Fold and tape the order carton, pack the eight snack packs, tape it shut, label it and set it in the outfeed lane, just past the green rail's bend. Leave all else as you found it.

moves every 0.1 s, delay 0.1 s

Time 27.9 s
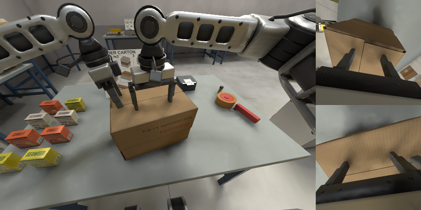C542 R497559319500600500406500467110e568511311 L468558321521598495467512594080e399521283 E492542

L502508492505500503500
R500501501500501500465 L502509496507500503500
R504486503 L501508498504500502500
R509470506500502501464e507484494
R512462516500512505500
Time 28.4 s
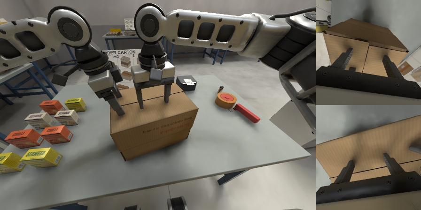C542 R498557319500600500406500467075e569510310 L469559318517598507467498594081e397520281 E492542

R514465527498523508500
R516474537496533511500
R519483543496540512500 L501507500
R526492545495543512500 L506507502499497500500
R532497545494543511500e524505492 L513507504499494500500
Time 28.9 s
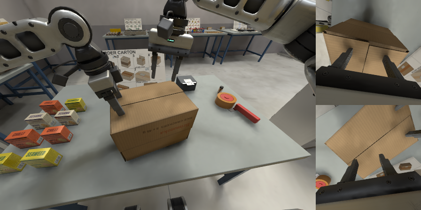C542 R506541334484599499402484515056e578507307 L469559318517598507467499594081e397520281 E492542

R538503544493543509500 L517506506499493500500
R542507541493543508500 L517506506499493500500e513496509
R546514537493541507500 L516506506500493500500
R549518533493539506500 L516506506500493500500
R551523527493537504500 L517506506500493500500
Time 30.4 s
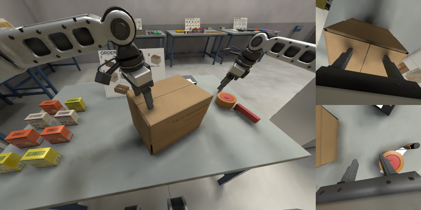C542 R586574370479596520564498577056e612525288 L488559323514599510442500582081e415516291 E492542

R555529489496527498500
R555530487496527498500
R551528487497525498500
R532517491498515498500
R511506498499505499500
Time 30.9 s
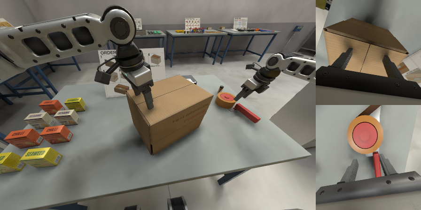C542 R616590363492598520593501536056e617529281 L488558323514599510442500582081e415516291 E492542

hold
hold
hold
hold
R500514501500500500496
R501528502500500500492
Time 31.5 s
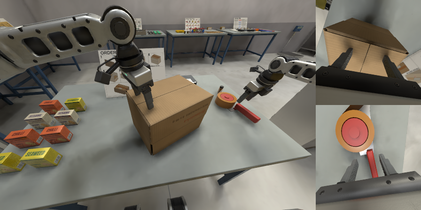C542 R618592363493598520595500532056e618529281 L488558323514599510442500582081e415516291 E492542

R502533502 L502506502500499500500
R502531502500500500494
R501525502e495506507
R500518502
R500509501
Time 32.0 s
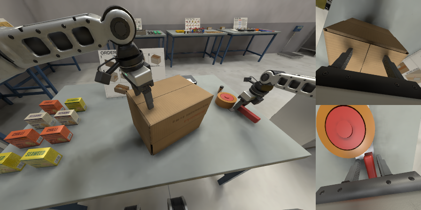C542 R619607363493598519595500532042e615534284 L488559323514599510442500582081e415516291 E492542

R500504500
hold
R501501500500500500479
hold
hold
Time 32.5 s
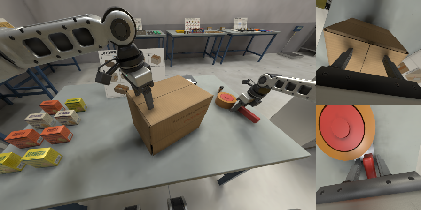C542 R619609363493598519595500532040e615535284 L488559323514599510442500582081e415516291 E492542

R500501500500500500497
R500501500500500500490
R500501501500500500490
R500501501500499500490
hold
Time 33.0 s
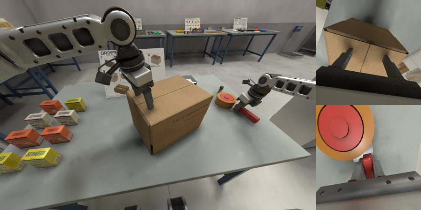C542 R619609363493598520595500532022e615535284 L488559323514599510442500582081e415516291 E492542

R500501500500500500500
hold
hold
R500482501
R498464502501498500500
R492453508505491502500
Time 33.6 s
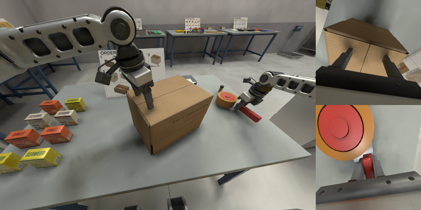C542 R619607363494598519595500532022e615534283 L488559323514599510442500581081e415516291 E492542

R486453513508482504500
R478456520512472505500
R472461523515465505500
R469464523518463505500e495496506
R470464522521463504500e496497506
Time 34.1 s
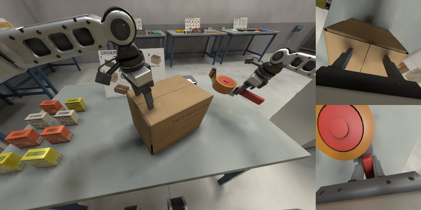C542 R608582372475592530569495572022e616529283 L488559323514599510442500581081e415516291 E492542

R472464521524464504500e495497505
R473466519526466504500
R475468518529469503500
R477471516531471502500
R480475515533474501500
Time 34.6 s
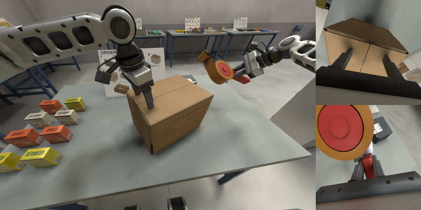C542 R593563382446571545515455588022e613528286 L488558323514599510442500581081e415516291 E492542

R484479515535477500500
R488485515538481498500
R493491514540485497500
R501497512541490496500
R506503510541495495500e499532495
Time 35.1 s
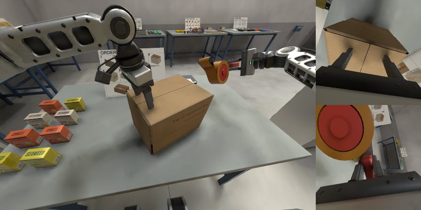C542 R586554390429536560485408537022e613536286 L488558323514599510442500581081e415516291 E492542

R509510506538500493500e498538491
R508515501533503493500e496541488
R496518493520502496500e498536484
R483518487507501499500e501528482
R486509491e502514487
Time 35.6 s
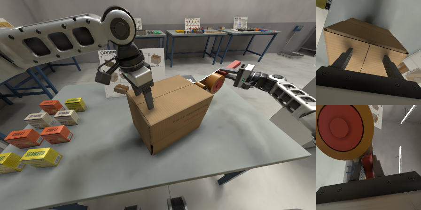C542 R588562391432507572474405485022e612556280 L488559323514599510442500581081e415516291 E492542

R495502497e501503496
hold
hold
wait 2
R493501495499499501500
R486503490e502508490
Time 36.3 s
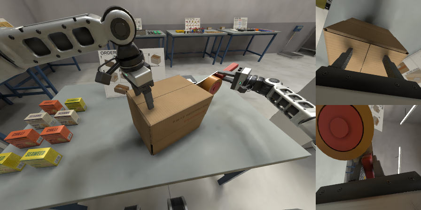C542 R585564389432507573473405484022e612560277 L488559323514599510442500581081e415516291 E492542

R486502490500499501500e501510490
R490499493e501506493
R495492497499499502500e500502497
R496487499498499503500e501498500
R496483499498499504500e502495501
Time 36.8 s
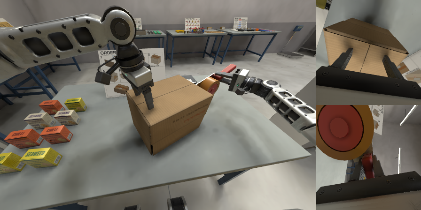C542 R580565385431507573473405484022e613562273 L488559323514599510442500581081e415516291 E492542

R497483499
R497482500
R499482501500499501500
R503482503501499498500
R507480506503499494500 L502506503
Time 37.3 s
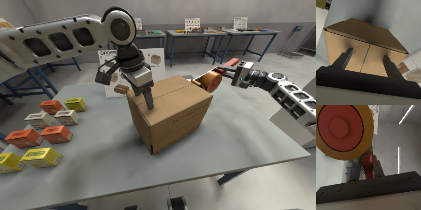C542 R580555385431506572475404484022e615559274 L488559323514599510442500581081e415516291 E492542

R506467511509499487500 L507506508500498500500
R501454515514498479500 L512506515500497500500
R496449515516498476500 L514506518500497500500
R492450512516498476500 L515506518500497500500
R485453507516498476500 L516506518
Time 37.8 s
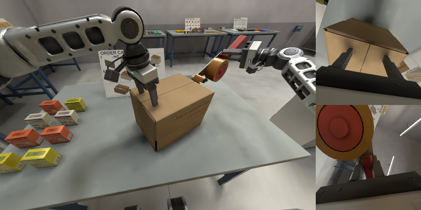C542 R581539390431513572452418469022e613550283 L492559327514599510440500580081e420516293 E492542

R480455503517498476500 L516506519501498500500
R476460499518498476500e498481507 L515506519501497500500
R475466497517498477500 L515506518500497500500
R475474496516498479500 L515506518500497500500
R473482494515497481500 L515506519501497500500
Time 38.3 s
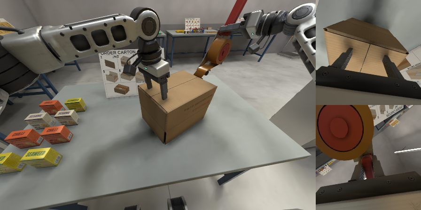C542 R570514392438521575423467445022e610539289 L501559336513599511437500577081e431516296 E492542

R472488493514497482500 L515506519501497500500
R475491493513498483500 L514506518500497500500
R485495495509498489500 L509506512
R495499499
hold
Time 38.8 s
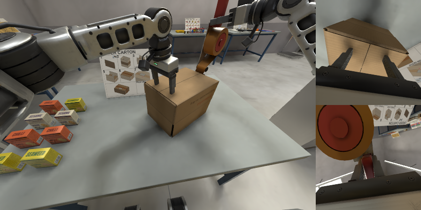C542 R557507389441522578421506439022e609537290 L507559344513599511433500575081e442516298 E492542

hold
hold
R501500500500501499500
R499503499501500499500
R496507497502500498500
R495510497
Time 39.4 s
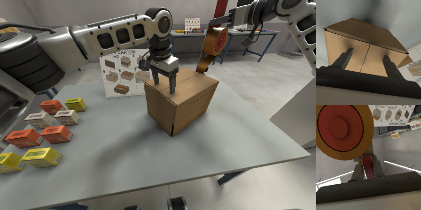C542 R557508388441522578421507439022e610537290 L507559344513599511433500575081e442516298 E492542

R496508497501499498500
R496505497501499498500 L501503501500502500494
R496501497 L501497500500505500500
R496501497501500499500 L496492506504510493474e483498498
R495502497 L487490518512515482500e457510497
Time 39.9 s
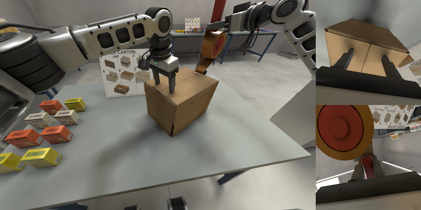C542 R555511386441522578422511439022e611539288 L508558344513599510436500577075e442516297 E492542

R494502497 L480492526516518473480e441527493
R494502497500500499500 L481495527516518469500e443539488
R495502496 L487497521515517467482
R496502496500500499500 L492499515513516465500
R495502497 L493501511511515465485
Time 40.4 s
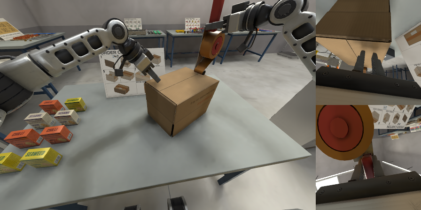C542 R552510384442521579422512439022e611539288 L500554355562575522464502593015e417531293 E492542

R495502497500500498500 L493503510510513468500
R495502496 L495507507507509476500
R495502496500500499500 L499514503503505488500
R497502498 L501514501
R498502499
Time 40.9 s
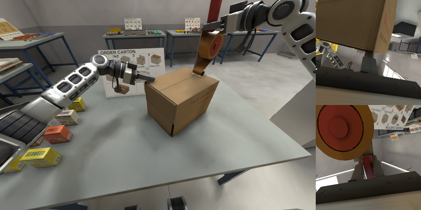C542 R549510382442521579422514439022e612539287 L497557359593534515484500599000e414554288 E492542

hold
R500502501
hold
R493502496500500499500
R481502486501500497500e503497497
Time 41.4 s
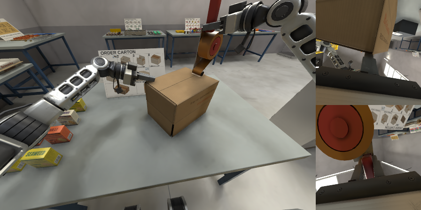C542 R549510382442521579422514439022e612539287 L497557360594532515484499599000e415555288 E492542

R472502479502500496500e502496498
R469502477503500495500
R468502477503500495500
R468503477503499496500
R468503477503499496500
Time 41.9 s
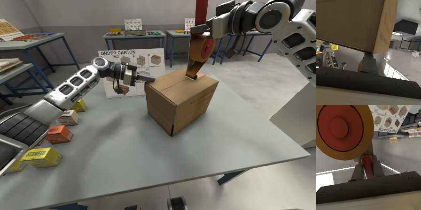C542 R535511371444521580423523441022e612538288 L497557360594532515484499599000e415555288 E492542

R468504477503500495500
R468504477504500495500
R468504478504499495500
R468504478503499495500
R468504477503500495500
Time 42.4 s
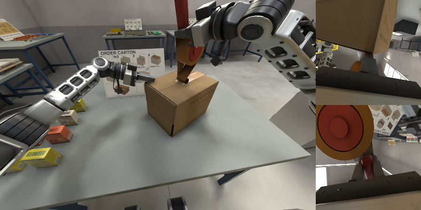C542 R517512357446520582427537443022e606539293 L497557360594532515484499599000e415555288 E492542

R468505477504500494500e479497518
R468505477504500494500e478493518
R469506477504500494500e475494518
R469507477504499494500
R469508477504499494500
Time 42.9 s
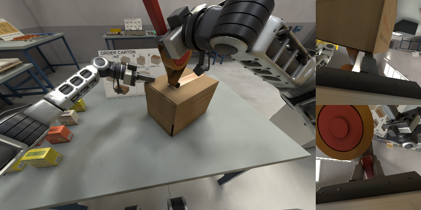C542 R500514344449518584432551448022e594536303 L497557360594532515484499599000e415555288 E492542

R468508478504500494500
R468508478504500494500
R468508477504499494500
R469507477504499494500
R470508478505500493500e460486508
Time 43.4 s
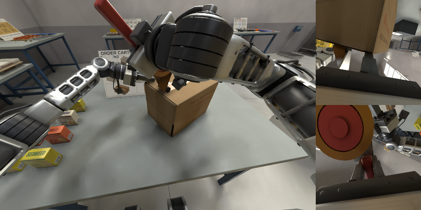C542 R484517331452516586441566454022e575533312 L497557360594532515484499599000e415555288 E492542

R472509479507500491500
R473510480509499489500
R475514482511499487500
R479520484512500485500
R481525486511500485500
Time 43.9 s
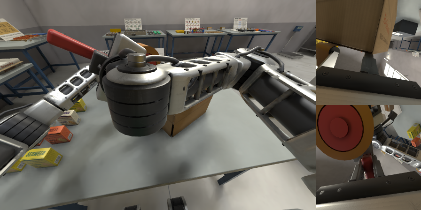C542 R469524320454512588456583466022e554526314 L497557360594532515484499599000e415555288 E492542

R482526487511500485500
R483527488512500485500
R485529489512500485500e472497494
R489531492511500485500e476498494
R493533495512500484500e479499494
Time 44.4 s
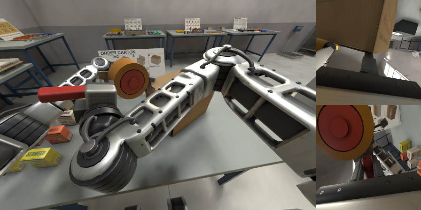C542 R460539313457505590481597486022e537525312 L497557360594532515484499599000e415555288 E492542

R498530499510500486500
R502522502507500490500
R504516504504500493500
R504514504503500496500
R503514503
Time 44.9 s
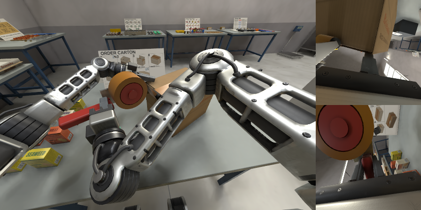C542 R460552312457500590499600499022e531526310 L497557360594532515484499599000e415555288 E492542

R503516503
R503517503
R502517503
R502513503
R502507502
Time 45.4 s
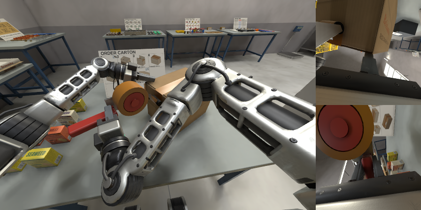C542 R460561313457500590499600500022e530531310 L497557360594532515484499599000e415555288 E492542

hold
hold
hold
R503483504494501507500e509493504 L492500500499500503515
R504468505487501515500e518491507 L484490500499500503530
R507460506485500519500e525493507 L482480501e494492500
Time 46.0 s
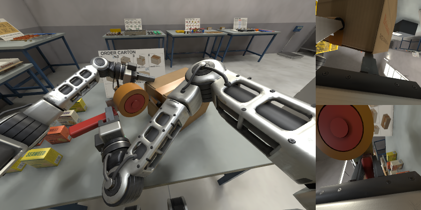C542 R461560313457501590495600496022e532531310 L496557359593533515484499599003e414555288 E492542

R509458506486500520500e528495507 L483476500e491485501
R513457510485500521500e532497506 L490486500e493488501
R516456512484500521500e535498505 Le497494500
R519455512485500521500e534499503 Le500499500
R521453511486500519500e531497501 Le500499500
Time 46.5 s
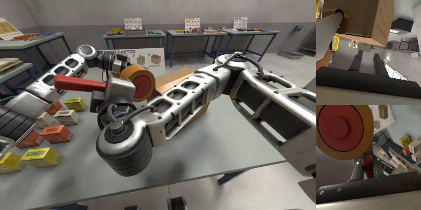C542 R466537318455513588458584466022e548529314 L489549359593534515484500599030e410549287 E492542

R522452510487500517500e529495500 Le500500500
R525451511489500516500e528494498
R530451516491500514500e532492496
R535452522492501512500
R541462529493501510500
